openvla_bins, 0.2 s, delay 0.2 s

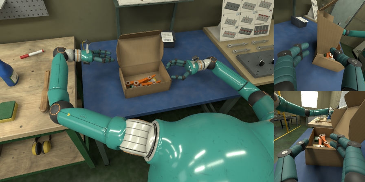R 185 -106 920, -97 21 -15, -26 -84 48, 57, tips 0 -37 146, 12 36 147, -12 36 147. L -144 -178 908, 91 -2 41, 37 49 -79, 56, tips 0 37 145, 12 -36 147, -12 -36 147. Base. Camera 1608, 3 -63 -78

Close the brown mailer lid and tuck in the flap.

127 132 138 128 128 128 115 128 128 128 128 128 128 128 128 128 128 122 130 128 128 128 114 128 128 128 128 128 128 128 128 128 128 128 128
